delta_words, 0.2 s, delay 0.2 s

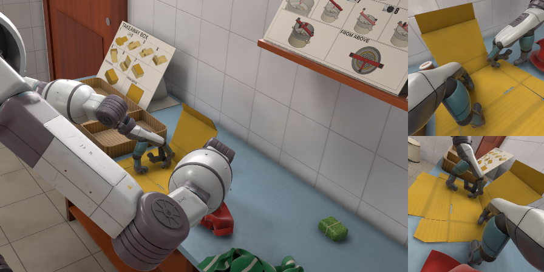R 39 890 1186, -1 100 7, -24 -7 97, 29, tips 23 23 135, 25 92 135, 9 54 93. L -96 892 1282, 16 95 -28, -88 0 -47, 28, tips 25 -25 133, 25 -91 135, 9 -54 93. Base. Camera 893, 4 50 86, 100 -8 0

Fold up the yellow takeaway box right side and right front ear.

R left 7 up 23 away 10 tipnear 3 cw 1 tipright 1 close 3t505504498i500501500m500500500 L left 1 down 9 away 1 tipaway 0 open 2t497501502i499497502m500500500 B500500500
